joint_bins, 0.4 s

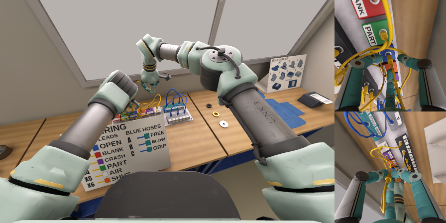R joints 104 -8 -105 48 -103 91 70, 631 93 272, 20 8 -98, -74 67 -10, 7, tips 0 -13 144, 8 5 143, -10 6 143. L joints 94 -13 130 56 57 64 -23, 675 253 82, 19 -8 -98, 81 57 11, 39, tips 0 28 147, 23 -14 147, -24 -13 147. Torso joints 459. Base. Head 0 46. Camera 110 1 646, 69 0 -72, 0 -100 0

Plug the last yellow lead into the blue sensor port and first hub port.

128 128 128 128 128 128 128 39 128 128 128 128 128 128 128 128 128 141 125 126 136 121 139 124 69 128 128 127 128 129 128 128 128 128 128 128 128 128 128 128
